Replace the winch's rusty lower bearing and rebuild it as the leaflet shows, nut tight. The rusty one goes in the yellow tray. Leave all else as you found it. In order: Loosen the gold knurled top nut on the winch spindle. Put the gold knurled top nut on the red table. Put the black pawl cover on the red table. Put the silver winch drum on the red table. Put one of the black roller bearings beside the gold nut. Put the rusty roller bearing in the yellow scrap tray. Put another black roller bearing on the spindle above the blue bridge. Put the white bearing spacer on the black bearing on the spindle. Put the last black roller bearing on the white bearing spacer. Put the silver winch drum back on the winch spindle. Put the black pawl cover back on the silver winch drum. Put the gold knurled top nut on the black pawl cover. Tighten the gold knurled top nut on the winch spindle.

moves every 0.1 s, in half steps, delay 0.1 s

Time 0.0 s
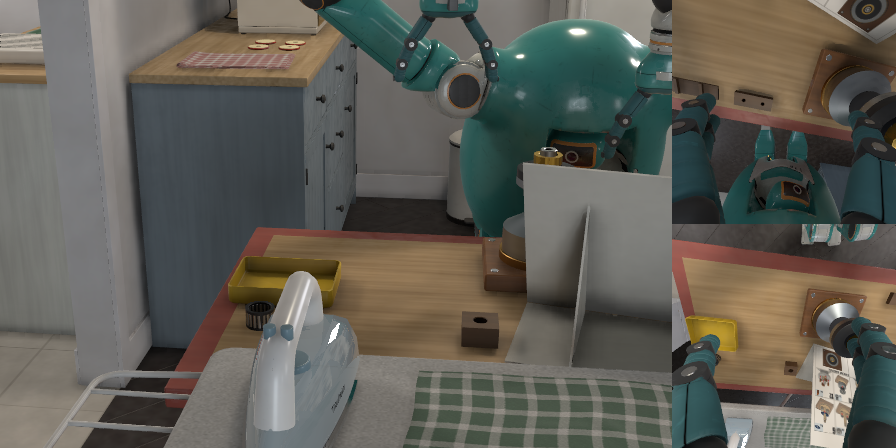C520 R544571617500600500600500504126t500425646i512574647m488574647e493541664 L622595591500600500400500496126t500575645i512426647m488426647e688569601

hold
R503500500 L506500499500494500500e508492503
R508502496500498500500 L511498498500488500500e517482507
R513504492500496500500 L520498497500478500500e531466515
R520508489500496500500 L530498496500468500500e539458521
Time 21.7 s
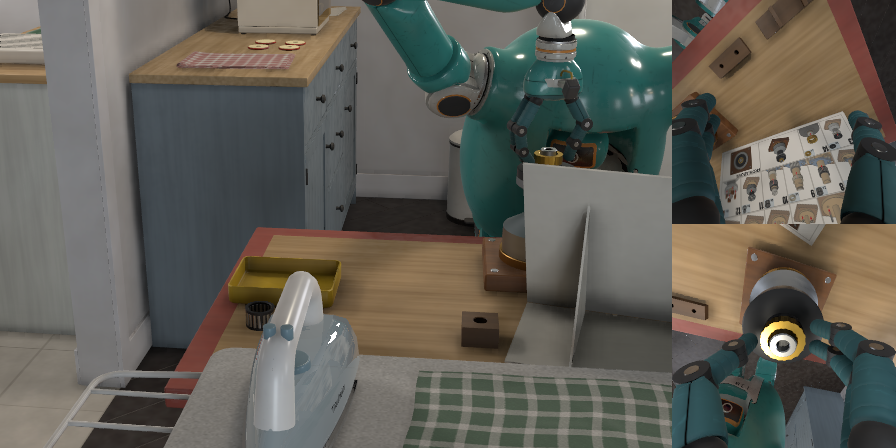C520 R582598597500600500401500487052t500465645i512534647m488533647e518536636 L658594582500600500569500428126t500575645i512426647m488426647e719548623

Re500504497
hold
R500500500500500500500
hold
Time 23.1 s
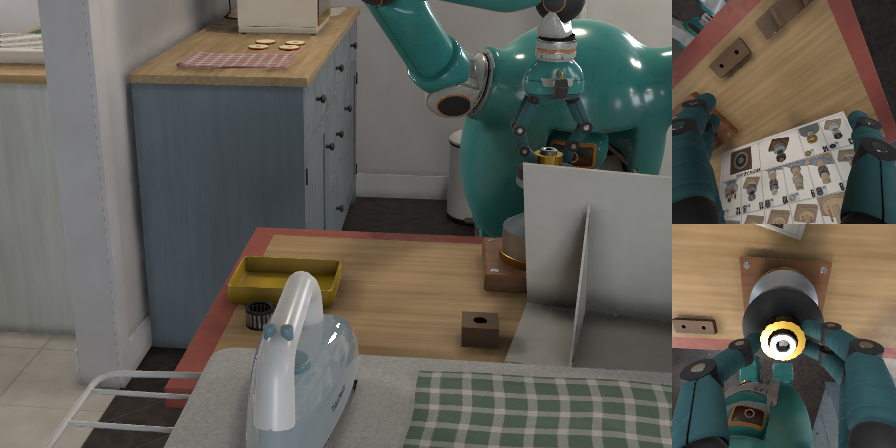C520 R582598597500600500400500502036t500471645i512524647m488524646e518536635 L658594582500600500569500428126t500575645i512426647m488426647e719548623

Ri500478492
hold
hold
R498500499500478500500
R498500499500452500500
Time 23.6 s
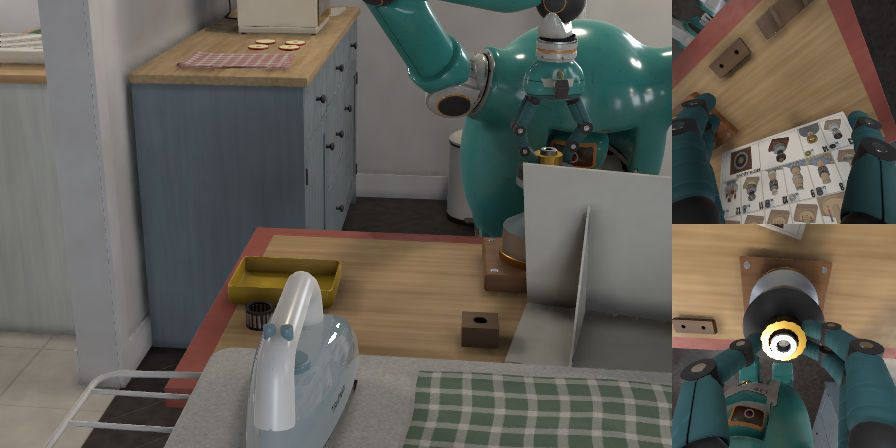C520 R582598597500600500400500501035t500472645i512524647m488524646e518536635 L658594582500600500569500428126t500575645i512426647m488426647e719548623

R498498499500424500500
R500498500500404500500
R500498500500394500500e489520487
R500498500500392500500
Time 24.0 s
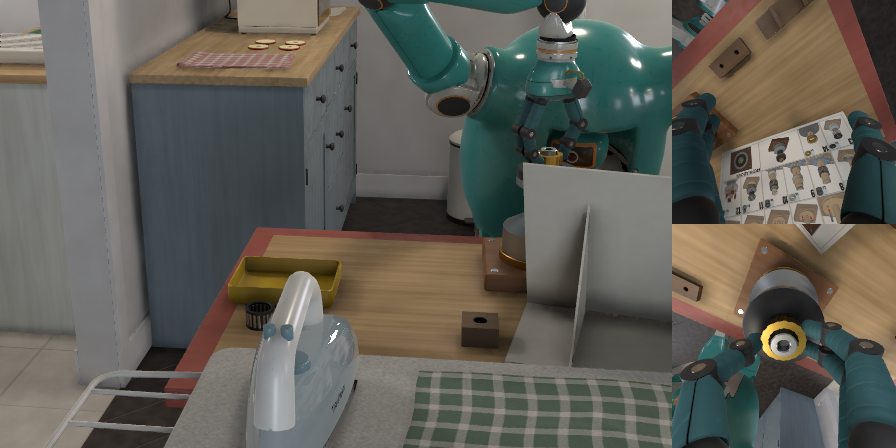C520 R582598597500600500413500451035t500472645i512524647m488524646e517537634 L658594582500600500569500428126t500575645i512426647m488426647e719548623

R500498500501392498500
R500498500501392498500
R499498502500392500500e493516490
R499498502500392500500
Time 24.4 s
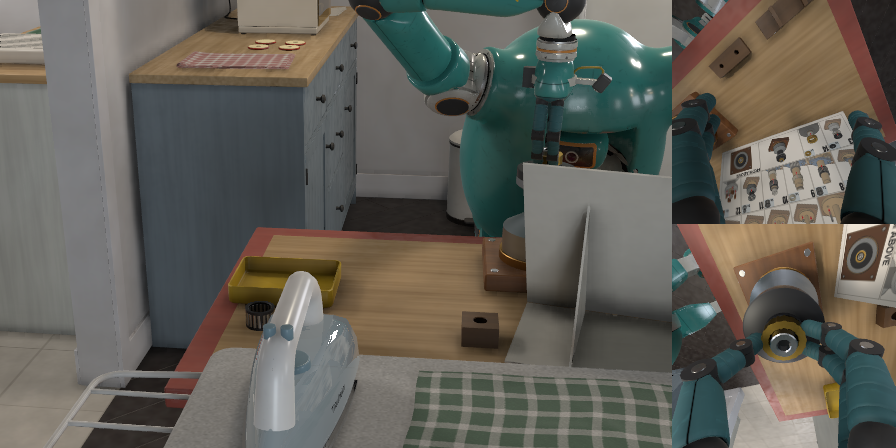C520 R582598597500600500476500403035t500472645i512525647m488524646e516541632 L658594582500600500569500428126t500575645i512426647m488426647e719548623

R499498502500392500500
R500498503500392500500e497516490
R499498502502392501500
R500498500502392501500
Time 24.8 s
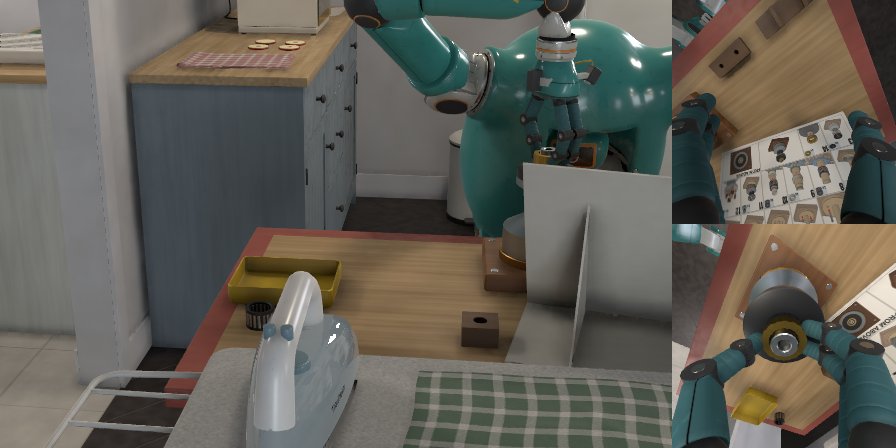C520 R582598597500600499555499416035t500473645i512525647m488524646e515544630 L658594582500600500569500428126t500575645i512426647m488426647e719548623

R499498502502392501500t500528489i500476491e498514489
R499498502500392500500
R499498502500392500500
R499498502502392501500e500514490
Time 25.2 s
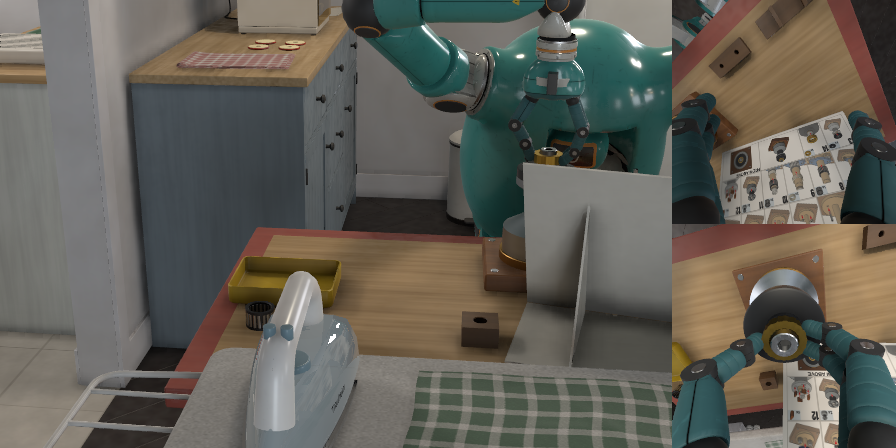C520 R582598597500600500598500482035t500473645i512525647m488524646e514547628 L658594582500600500569500428126t500575645i512426647m488426647e719548623

R499496502502394501500
R499496502500394500500
R499496502499392502500e499514492
R499496502499392502500
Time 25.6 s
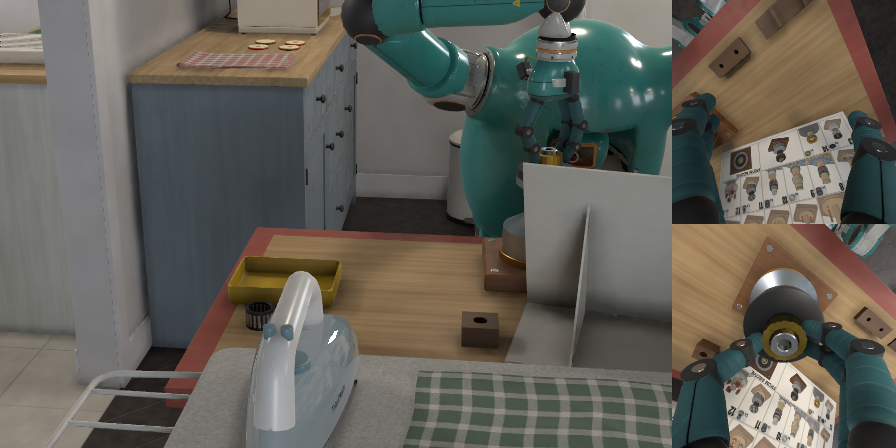C520 R582598597501600500581499559035t500473645i512525647m488524646e514550626 L658594582500600500569500428126t500575645i512426647m488426647e719548623

R499496502500392500500
R498496503500392500500
R498496503499392502500
R499494502499390502500
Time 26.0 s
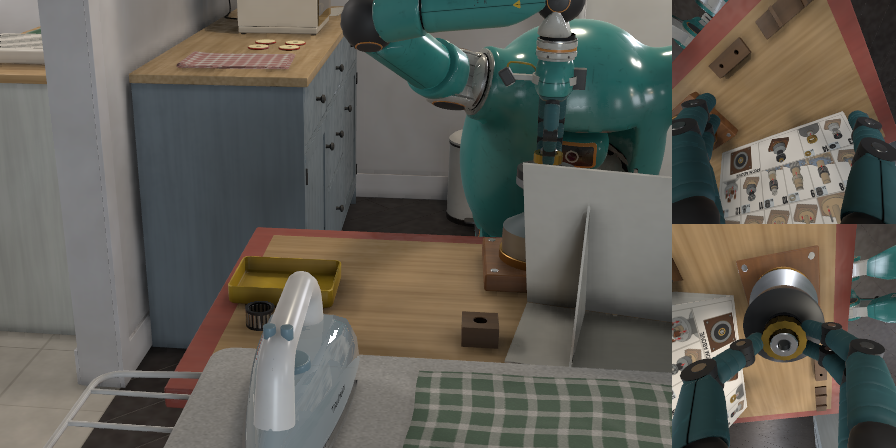C520 R582598597501600500513500599035t500473645i512525647m488524647e514552625 L658594582500600500569500428126t500575645i512426647m488426647e719548623

R497494500500392500500
R497494500500396500500
R497494500500416500500
R497494500498438499500
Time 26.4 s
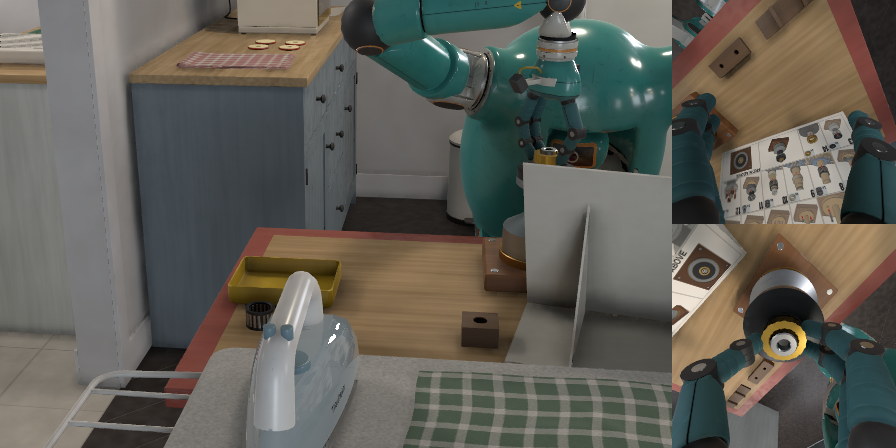C520 R582598597500600500437500578035t500472645i512525647m488524647e514553624 L658594582500600500569500428126t500575645i512426647m488426647e719548623

R497494500498466499500
Re500506497
hold
hold
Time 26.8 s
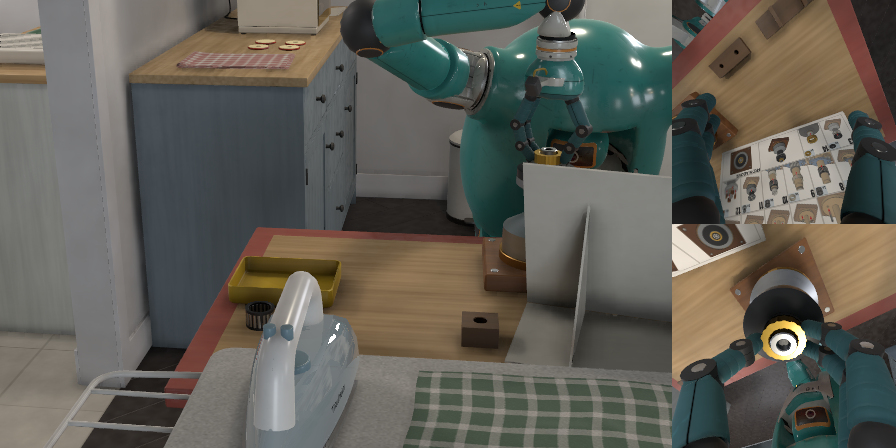C520 R582598597501600500417500556035t500472645i512524647m488524646e513555623 L658594582500600500569500428126t500575645i512426647m488426647e719548623

hold
R500500500500500500500
hold
hold
hold
R500500500
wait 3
Rt500521494i500483495m500484495
Rt500506499i500495499m500495499
Rt500499500i500501500m500501500
Rt500498500i500502500m500502500
Rt500497500i500503500m500503500
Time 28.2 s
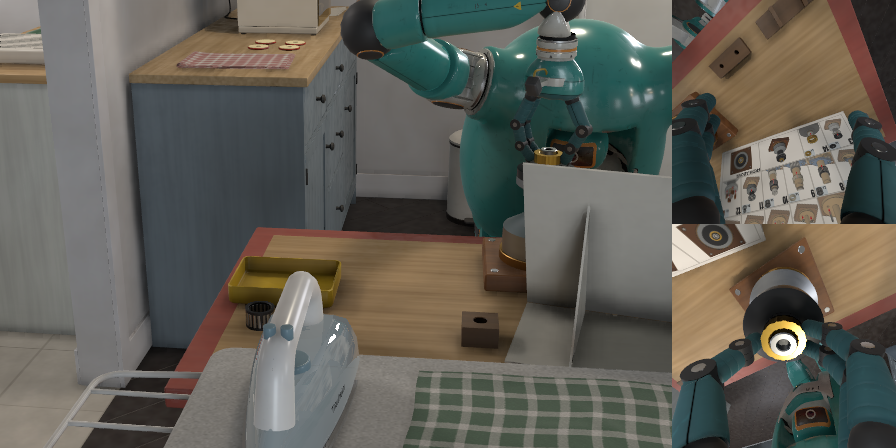C520 R582598597500600500417500556039t500470646i512526647m488526647e514555623 L658594582500600500569500428126t500575645i512426647m488426647e719548623

Rt500496500i500505500m500505500
Rt500494500i500507500m500508500
Rt500497500m500506500
Ri500503500
hold
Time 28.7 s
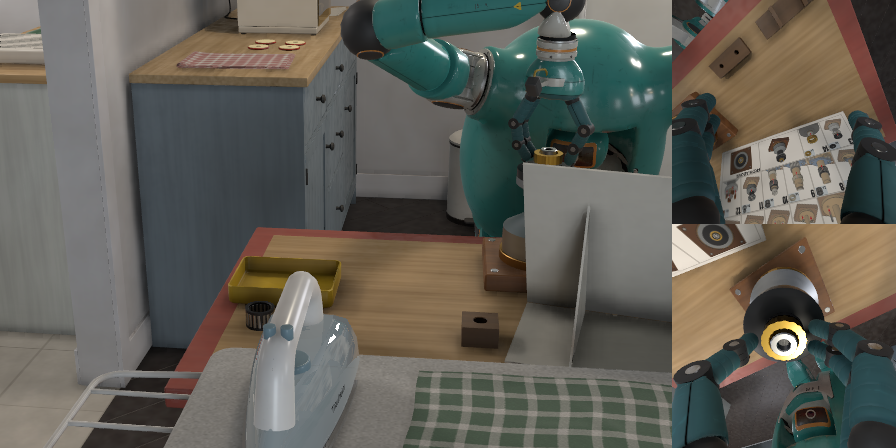C520 R582598597500600500417500556051t500465645i512533647m488533647e514555623 L658594582500600500569500428126t500575645i512426647m488426647e719548623

hold
hold
R500498500499524502500
R497494500499550502500
R500496500500576500500
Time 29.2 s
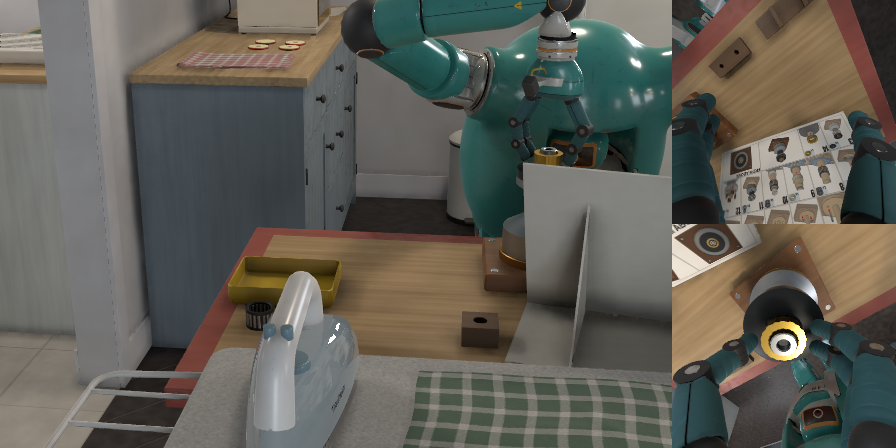C520 R582598597500600500425500566052t500465645i512534647m488534647e514554623 L658594582500600500569500428126t500575645i512426647m488426647e719548623

R500500500500596500500e499492504
R500500500500604500500
R500500500500608500500
R500500500500608500500e499488509
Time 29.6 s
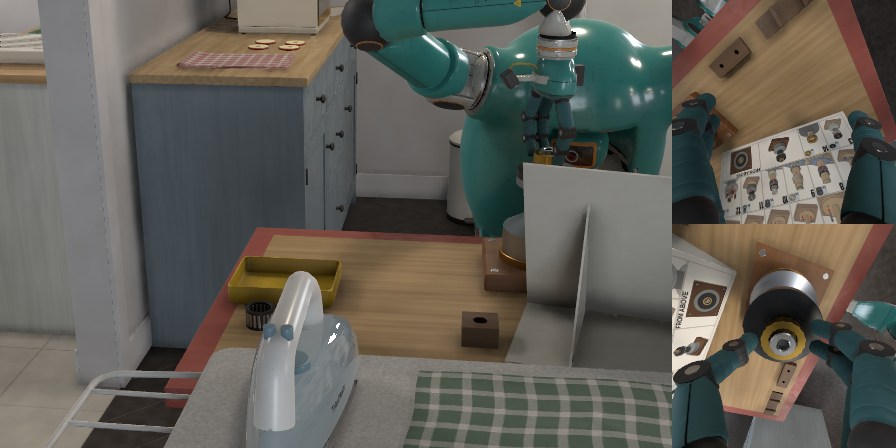C520 R582598597500600500487500599052t500465645i512534647m488534647e514552625 L658594582500600500569500428126t500575645i512426647m488426647e719548623

R498500499500608500500
R498500499500608500500e500490507
R500498500500608500500
R500500500500608500500
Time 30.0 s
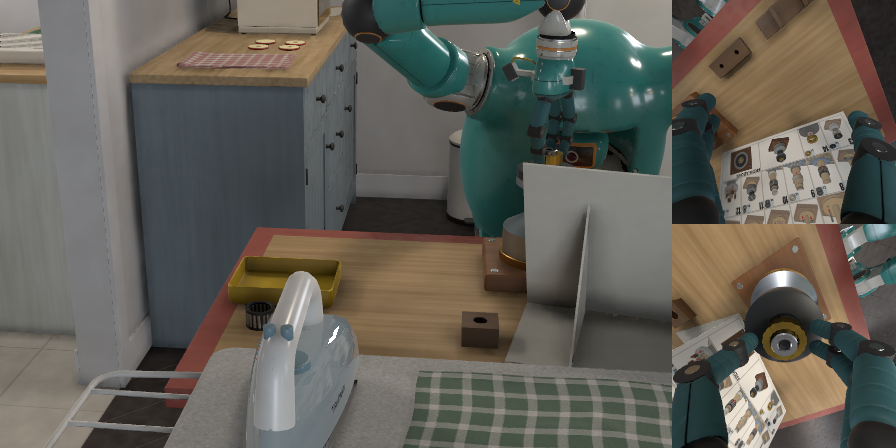C520 R582598597500600500563500577052t500465645i512534647m488534647e514549626 L658594582500600500569500428126t500575645i512426647m488426647e719548623

R500500500500608500500e501490506
R500500500500606500500
R500500500500606500500
R500500500500608500500e501488508
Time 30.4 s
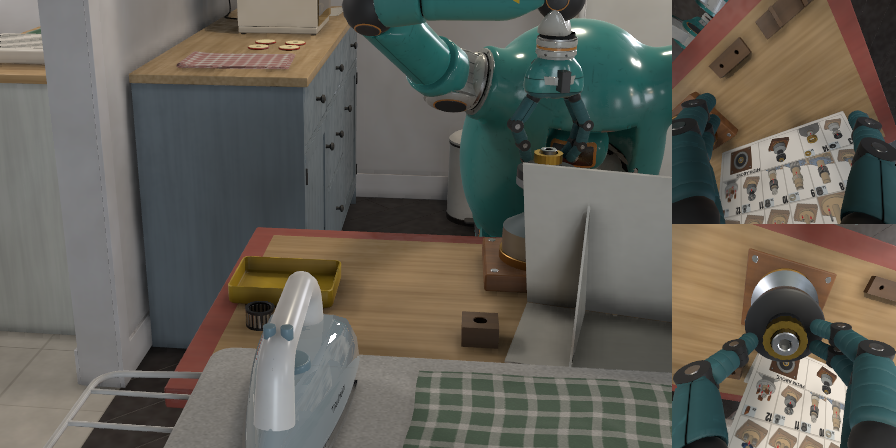C520 R582598597500600500600500508052t500465645i512534647m488534647e514546628 L658594582500600500569500428126t500575645i512426647m488426647e719548623

R500500500500608500500
R500500500500608500500
R500500500500608500500e503488510
R500502500500608500500
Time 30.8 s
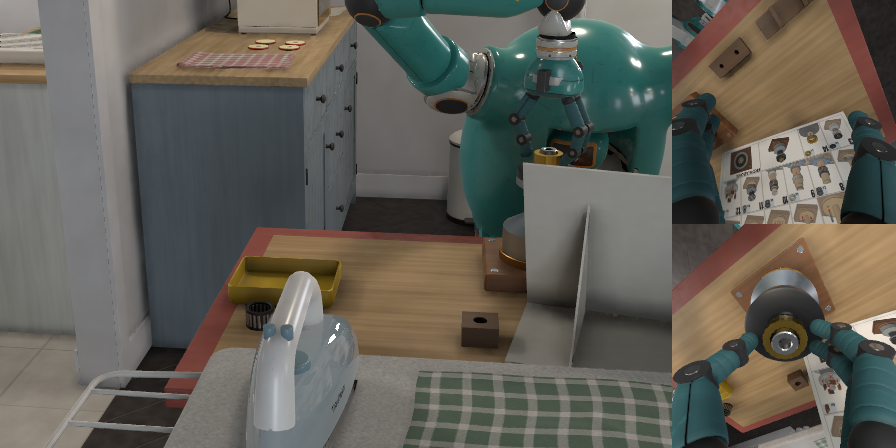C520 R582598597500600500574500433052t500465645i512534647m488534647e515543630 L658594582500600500569500428126t500575645i512426647m488426647e719548623

R500502500500608500500
R500500500500608500500e504486508
R500500500500606500500
R500502500500606500500
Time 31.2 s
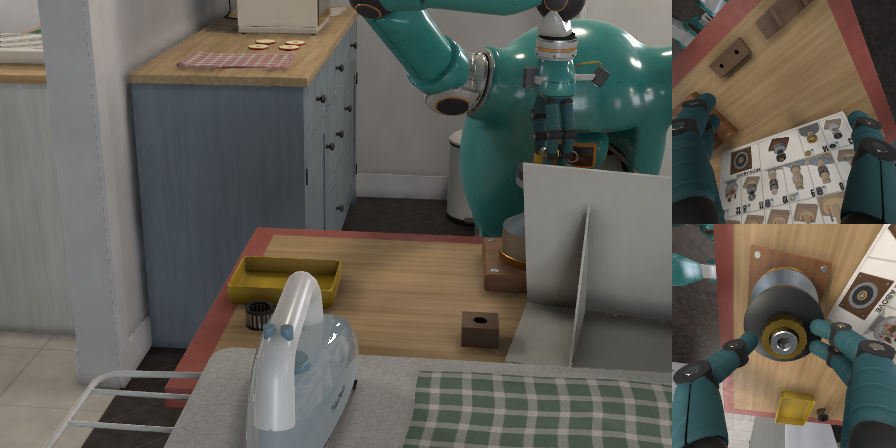C520 R582598597500600500501500400052t500465645i512534647m488534647e516540632 L658594582500600500569500428126t500575645i512426647m488426647e719548623

R500502500500608500500e505486511
R500500500500608500500
R500500500500608500500
R500500500499608502500e504490508
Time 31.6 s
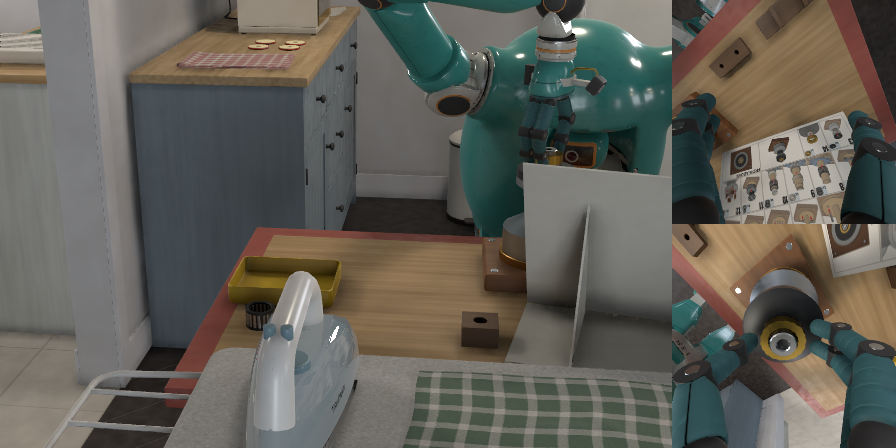C520 R582598597500600500428500430052t500465645i512534647m488534647e517537634 L658594582500600500569500428126t500575645i512426647m488426647e719548623

R502500501500602500500e502500501
R500500500500584500500e500502500
R500498500500562500500
R500498500500534500500
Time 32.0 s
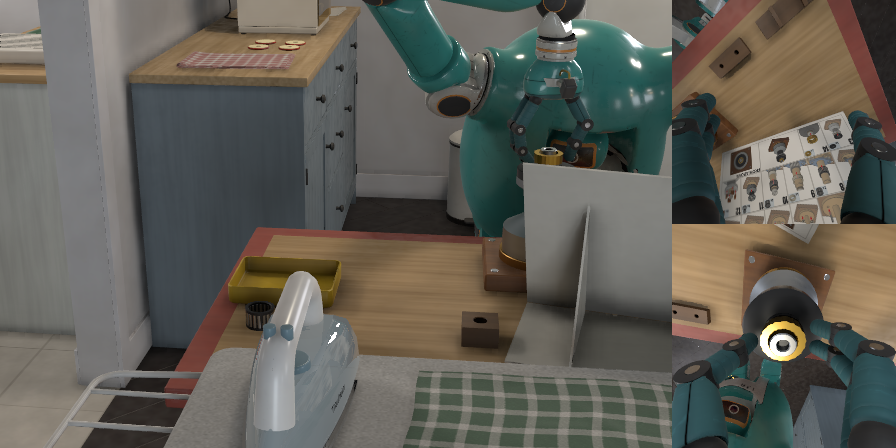C520 R582598597500600500400500492052t500465645i512534647m488534647e518536636 L658594582500600500569500428126t500575645i512426647m488426647e719548623

Re498502496
hold
hold
Rt500504500i500495500m500496500
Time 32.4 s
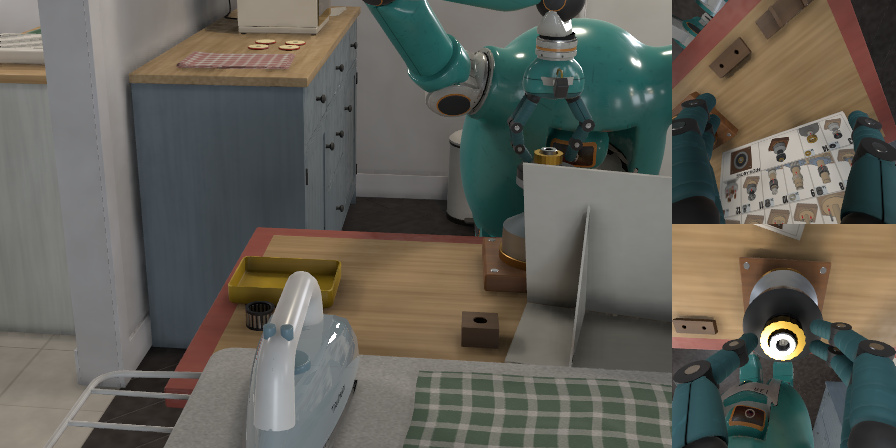C520 R582598597500600500400500502052t500465645i512534647m488534647e518535635 L658594582500600500569500428126t500575645i512426647m488426647e719548623

Rt500505500m500495500
Rt500505500i500495500m500495500
Rt500505500i500494500m500495500
Rt500501500i500494500m500495500
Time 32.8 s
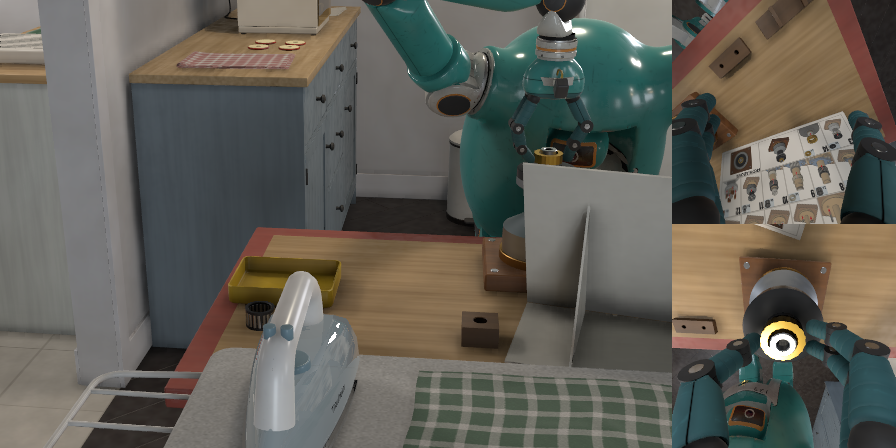C520 R582598597500600500400500502043t500469646i512529647m488529647e518536635 L658594582500600500569500428126t500575645i512426647m488426647e719548623

Ri500494500m500495500
Rt500499500i500499500m500495500
Rm500494500
Rt500507498i500494498m500496498
Rt500519495i500485496m500489496
Rt500523493i500483495m500485495
Ri500483495m500485495
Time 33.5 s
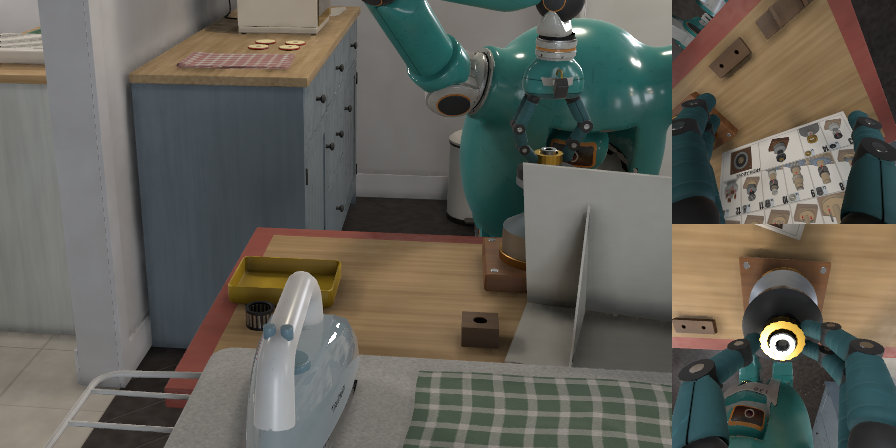C520 R582598597500600500400500502036t500471645i512524647m488524646e518536635 L658594582500600500569500428126t500575645i512426647m488426647e719548623

R500500500t500522493i500482495m500484495
Rt500522492i500482494m500483494
Rt500523492i500481494
hold
Rt500524491m500482494
R500500500500496500500i500480493
R500500500500478500500t500525491i500479493m500481494
R500498500500454500500
R500498500500424500500t500526490i500478492m500480493
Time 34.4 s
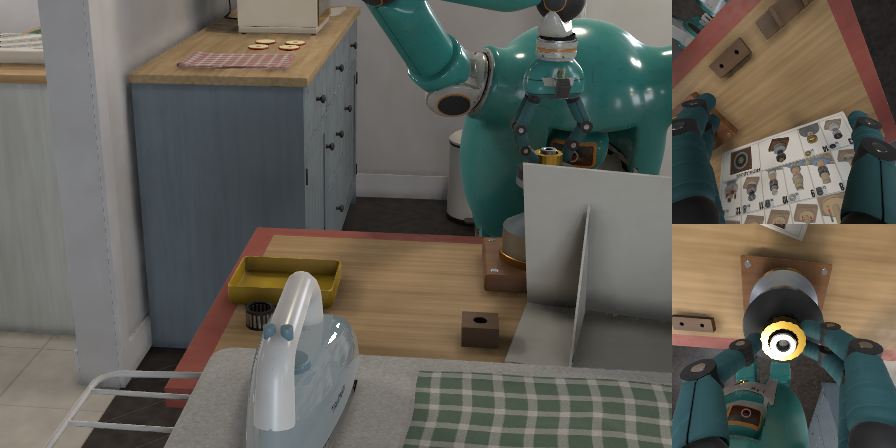C520 R582598597500600500400500495035t500472645i512524647m488523646e518536635 L658594582500600500569500428126t500575645i512426647m488426647e719548623

R500498500500402500500
R500498500500394500500t500527490m500479493e492520487
R500498500500394500500t500527489i500477491
R499498502500394500500t500528489m500478492
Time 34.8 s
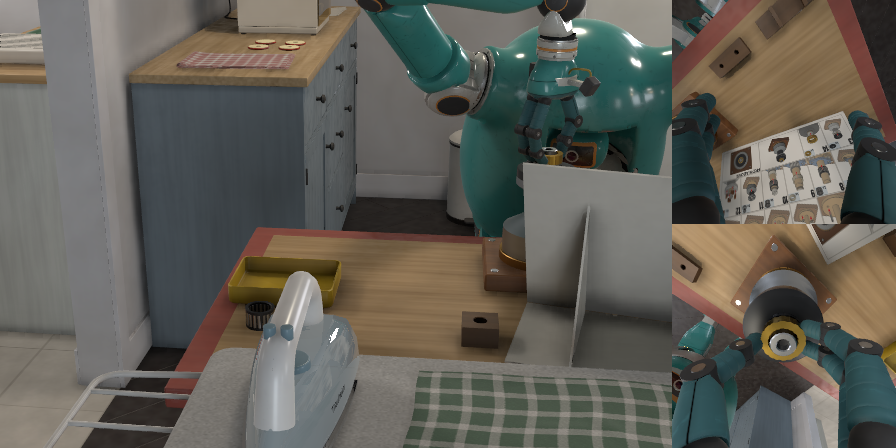C520 R582598597500600500425500434034t500472645i512524647m488523646e517539633 L658594582500600500569500428126t500575645i512426647m488426647e719548623

R499498502500392500500i500476491
R499498502500392500500e494518488
R499498502500392500500
R499498502502392501500
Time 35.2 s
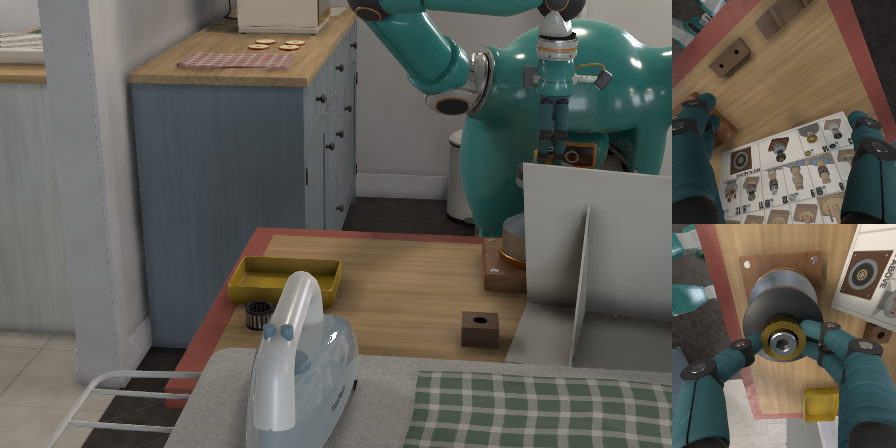C520 R582598597500600499496499400034t500472645i512524647m488523646e515542631 L658594582500600500569500428126t500575645i512426647m488426647e719548623

R499498502502392501500e498514489
R499498502500392500500
R497498500500392500500
R497498500500392500500e497516490
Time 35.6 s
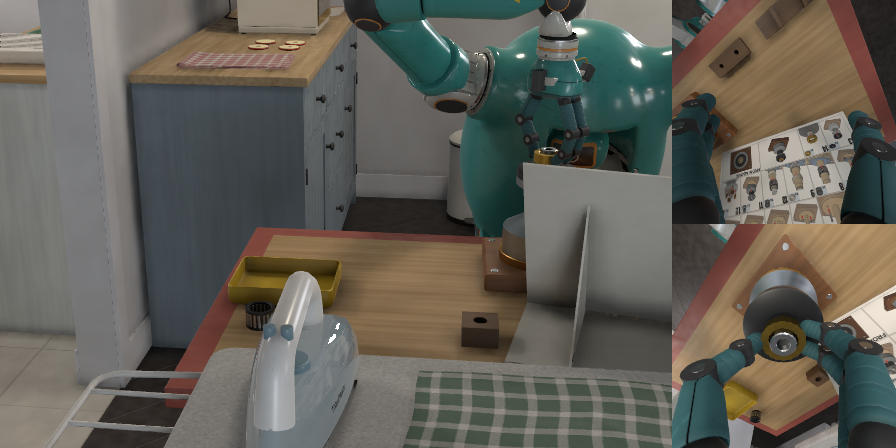C520 R582598597500600500570500429034t500472645i512524647m488523646e515545629 L658594582500600500569500428126t500575645i512426647m488426647e719548623

R497496500502392501500
R497496500502392501500
R497496500500394500500e499514492
R497496500500392500500
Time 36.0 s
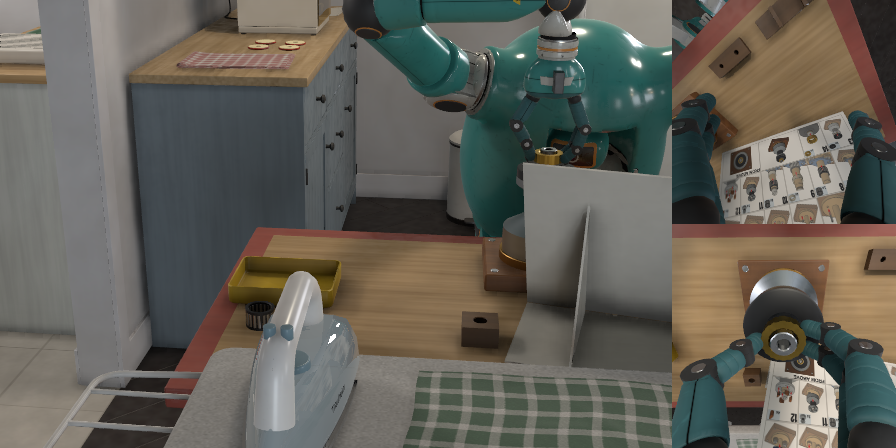C520 R582598597500600500600500502034t500472645i512524647m488523646e514548627 L658594582500600500569500428126t500575645i512426647m488426647e719548623

R497496500499392502500
R497496500499392502500e499514492
R497496500500392500500
R498496499500392500500
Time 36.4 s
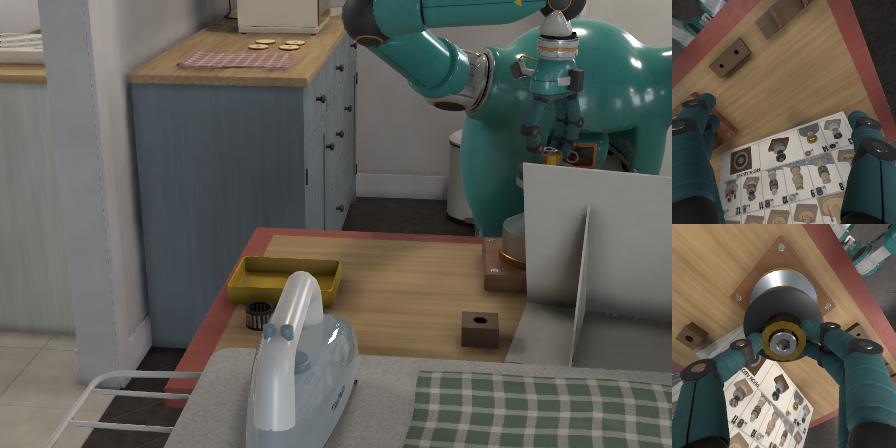C520 R582598597500600500567500574034t500472645i512524647m488523646e514551625 L658594582500600500569500428126t500575645i512426647m488426647e719548623

R498496499500392500500
R498494499500392500500
R498494499498392499500
R500496500498392499500e498492506
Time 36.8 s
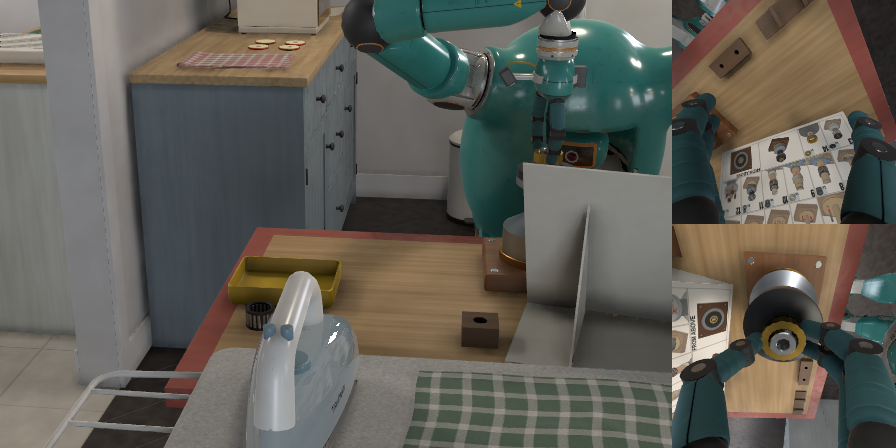C520 R582598597500600501492499600034t500472645i512524647m488523646e514553624 L658594582500600500569500428126t500575645i512426647m488426647e719548623

R500496500500396500500
R500494500500416500500
R498496499498440499500
R498496499498466499500
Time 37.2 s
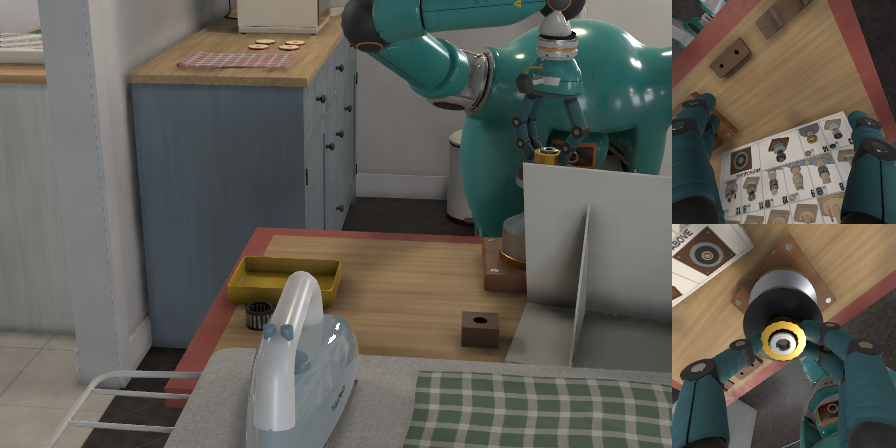C520 R582598597500600501427500568034t500472645i512524647m488523646e514552624 L658594582500600500569500428126t500575645i512426647m488426647e719548623

hold
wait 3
R500500500500500500500
hold
hold
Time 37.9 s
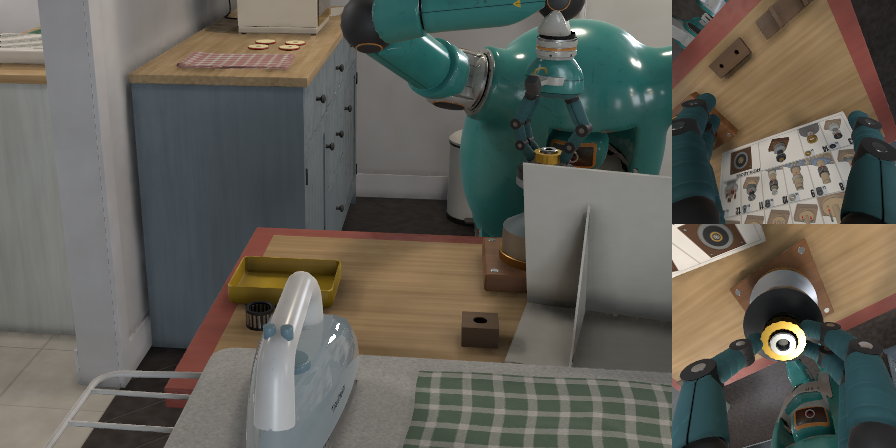C520 R582598597500600500417500556034t500472645i512523647m488523646e514553624 L658594582500600500569500428126t500575645i512426647m488426647e719548623

hold
R500500500
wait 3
Rt500520493i500483495m500484495
Rt500506499i500495499m500495499
Rt500499500i500501500m500501500
Rt500498500i500502500m500502500
Rt500497500i500503500m500503500
Rt500496500i500505500m500505500
Rt500494500i500508500m500508500
Rt500497500
Rt500499500m500504500
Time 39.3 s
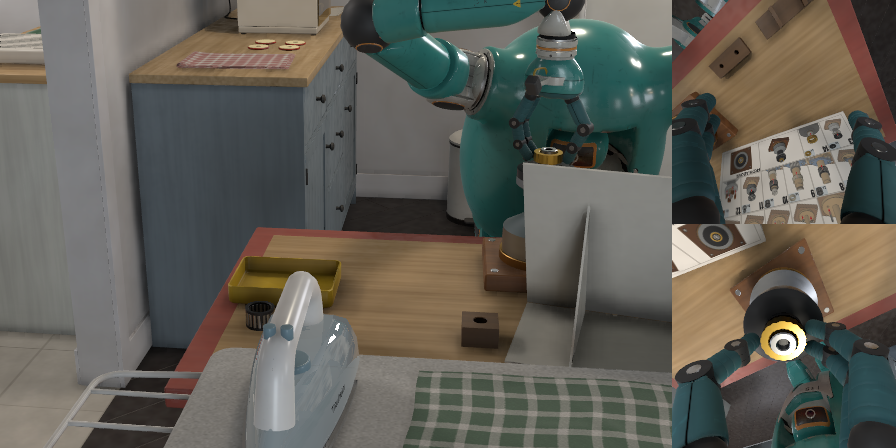C520 R582598597500600500417500556047t500466645i512530647m488530647e514553624 L658594582500600500569500428126t500575645i512426647m488426647e719548623

hold
hold
hold
R500498500500524500500
R499496502500550500500
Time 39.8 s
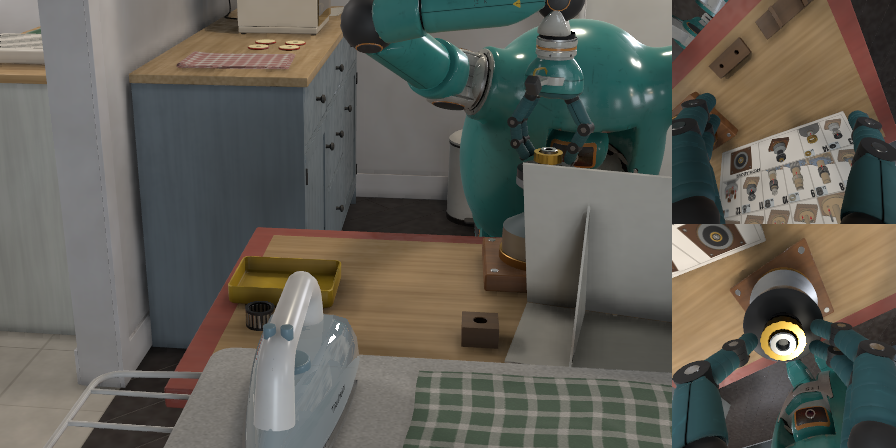C520 R582598597500600500419500558052t500465645i512534647m488533647e514553624 L658594582500600500569500428126t500575645i512426647m488426647e719548623

R499494502500576500500
R498498499499596502500e501490506
R498500499500604500500
R500502500500606500500
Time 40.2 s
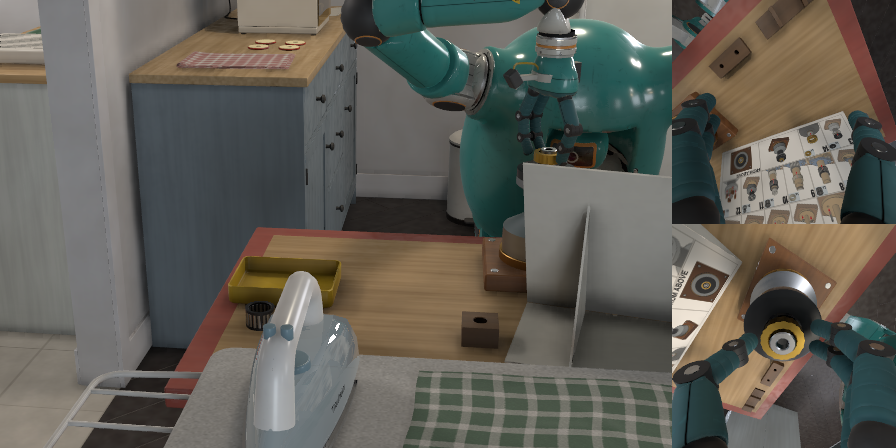C520 R582597597500600500467500594052t500465645i512534647m488534647e514550626 L658594582500600500569500428126t500575645i512426647m488426647e719548623

R500500500500608500500e503488507
R500500500500608500500
R501500498500608500500
R500500500500608500500e503488507
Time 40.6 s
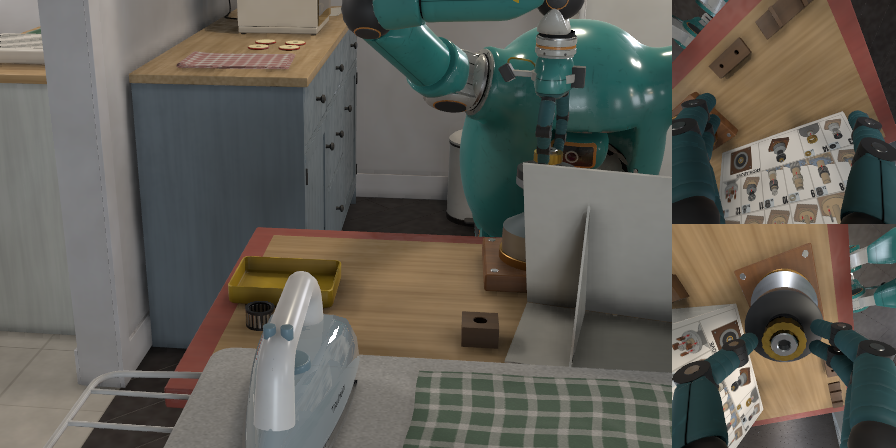C520 R582597597500600500546500589052t500465645i512534647m488534647e514547628 L658594582500600500569500428126t500575645i512426647m488426647e719548623

R500500500500608500500
R500500500500608500500
R502500501500608500500e503488507
R502502501500608500500
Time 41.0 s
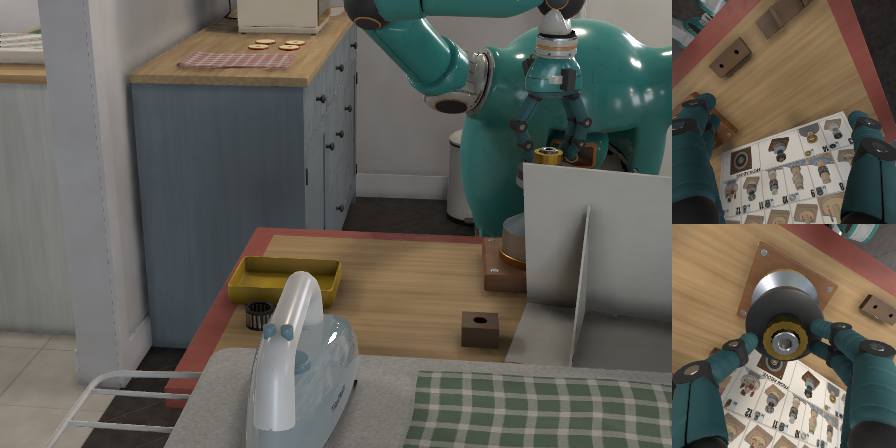C520 R582597597500600500596500527052t500465645i512534647m488534647e515544629 L658594582500600500569500428126t500575645i512426647m488426647e719548623

R500502500500606500500
R500500500500608500500
R500500500500608500500e503488510
R500500500500608500500
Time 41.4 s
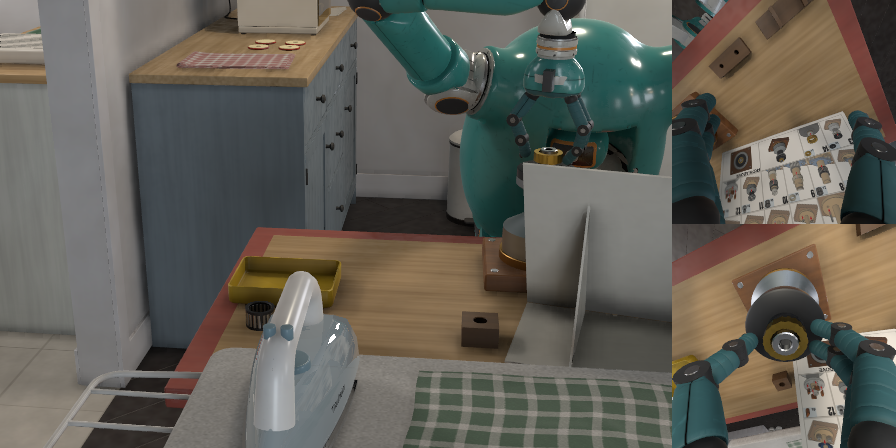C520 R582597597500600500586500449052t500465645i512534647m488534647e516541631 L658594582500600500569500428126t500575645i512426647m488426647e719548623

R500500500500608500500
R500500500500608500500e503488510
R500500500500608500500
R500500500500606500500
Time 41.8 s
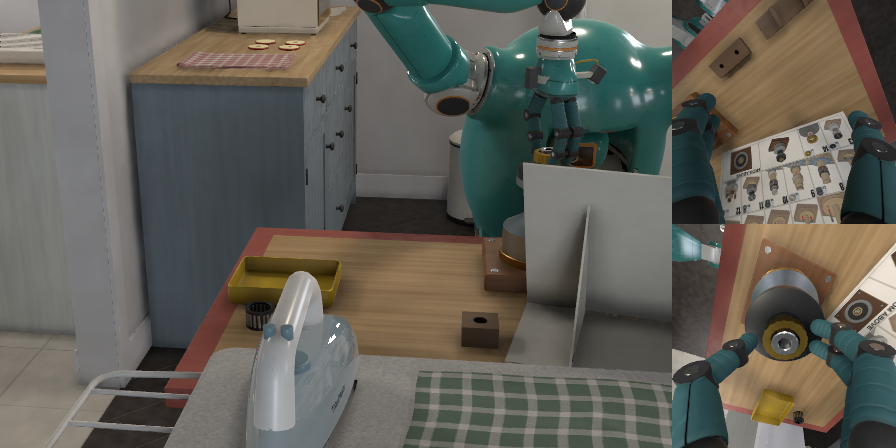C520 R582598597500600501522501402052t500465645i512534647m488534647e517538633 L658594582500600500569500428126t500575645i512426647m488426647e719548623

R500500500498608499500
R500500500500608500500e503492507
R500500500500608500500e500500500
R498500499500608500500e498502499
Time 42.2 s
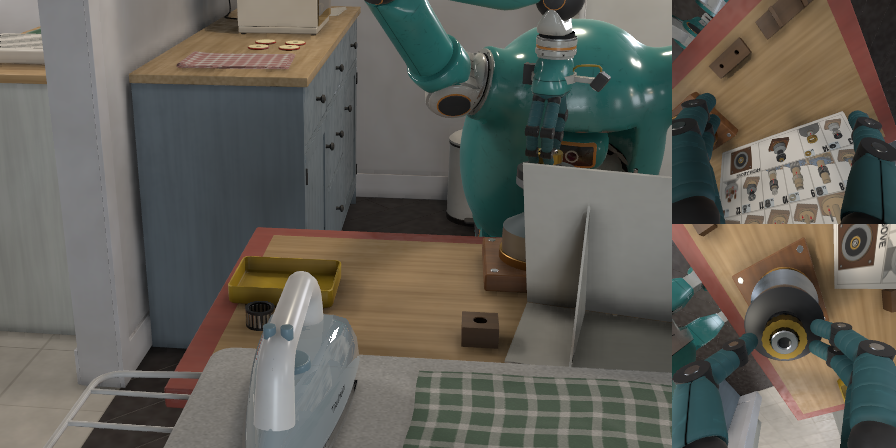C520 R582598597500600500444500417052t500465645i512534647m488534647e518535636 L658594582500600500569500428126t500575645i512426647m488426647e719548623

R500500500500608500500e498502499
R500500500500604500500e501500498
R500500500500586500500e500500500
R502500501500560500500
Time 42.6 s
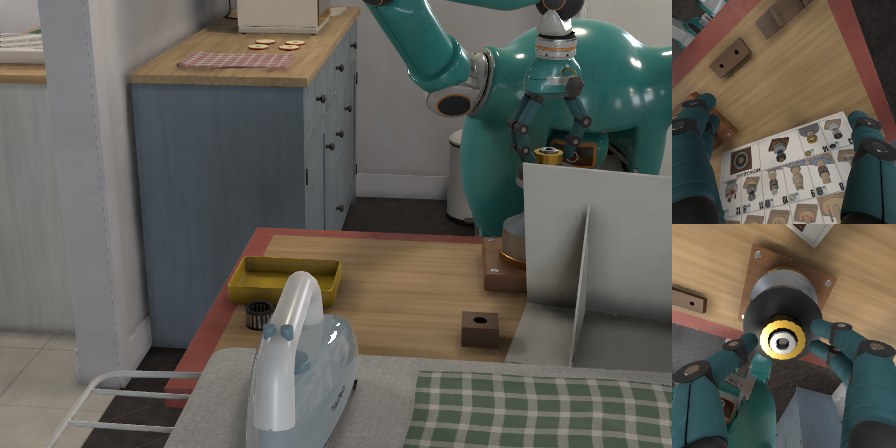C520 R582597597500600500402500481052t500465645i512534647m488534647e518535636 L658594582500600500569500428126t500575645i512426647m488426647e719548623

R502500501500532500500
R500500500
hold
R500500500500500500500
R500500500
Rt500504500i500495500m500496500
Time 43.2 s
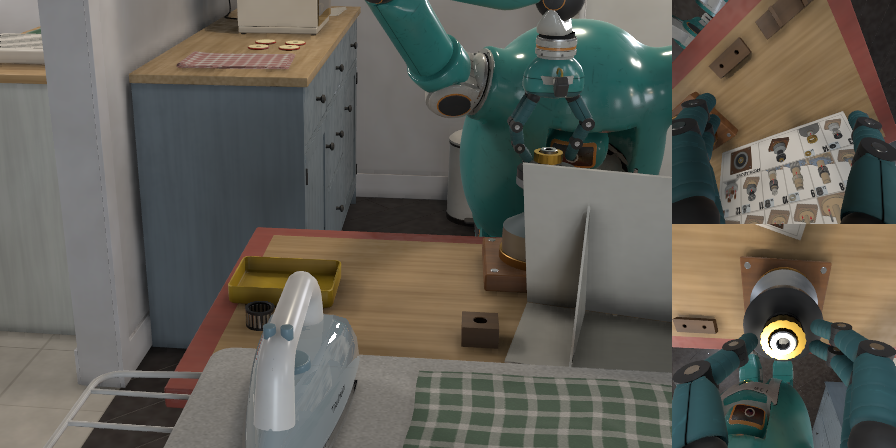C520 R582598597500600500400500502052t500465645i512534647m488534647e518535636 L658594582500600500569500428126t500575645i512426647m488426647e719548623

Rt500505500m500495500
Rt500505500i500494500m500495500
Rt500505500i500494500m500495500
Rt500502500i500494500m500495500
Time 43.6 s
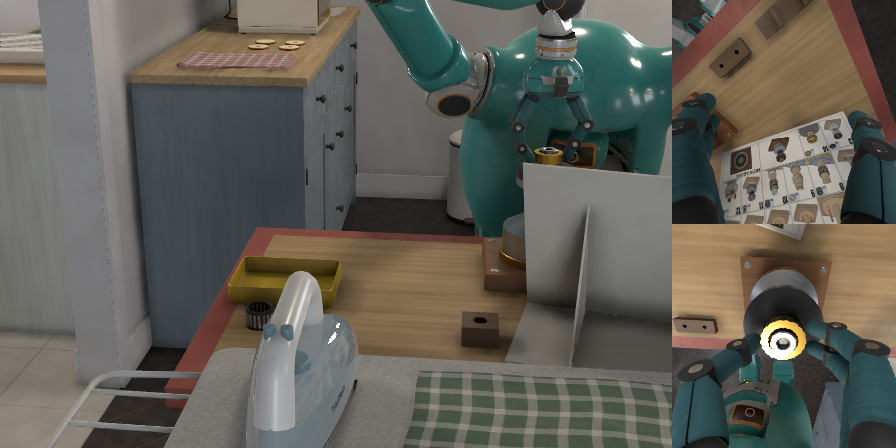C520 R582598597500600500400500502042t500469645i512529647m488529647e518535636 L658594582500600500569500428126t500575645i512426647m488426647e719548623

Rt500499500i500494500m500495500
Rt500499500i500499500m500495500
Rt500506499i500495499m500496499
Rt500518495i500487496m500489497
Rt500528490i500480493m500482494
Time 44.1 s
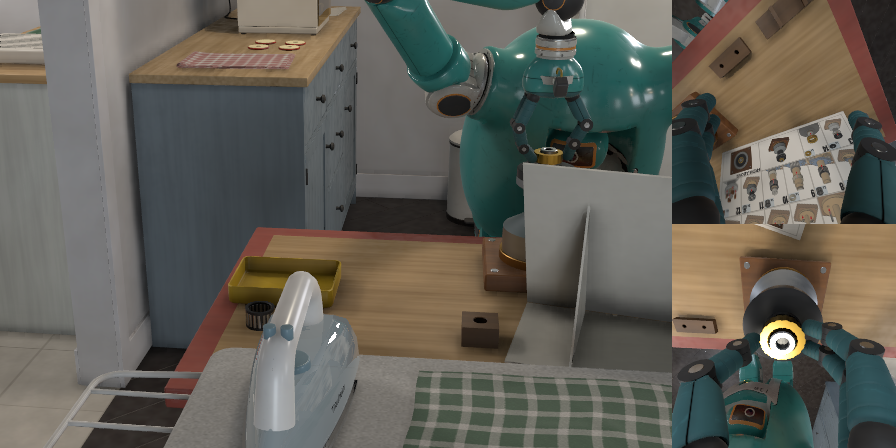C520 R582598597500600500400500502038t500470646i512525647m488524647e518535636 L658594582500600500569500428126t500575645i512426647m488426647e719548623

Rt500522493i500483494m500485495
Rt500523492i500481494m500483494
Rt500525491i500479493m500481494
Rt500527490i500478492m500481493
Rt500529488i500476491m500479492
R500500500500496500500
R498500499500478500500
R498498499500454500500e494512491
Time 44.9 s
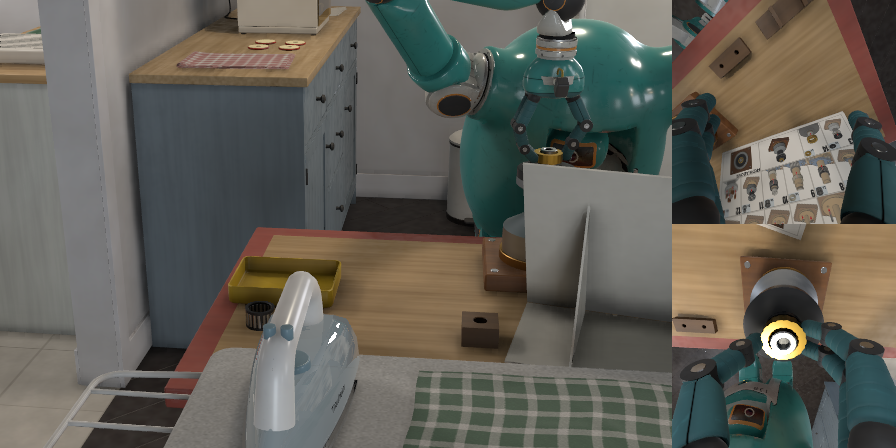C520 R582598597500600500400500500035t500472645i512525647m488523646e518535636 L658594582500600500569500428126t500575645i512426647m488426647e719548623

R498498499500426500500
R498498499500404500500
R500498500500394500500e494518488
R500498500500392500500
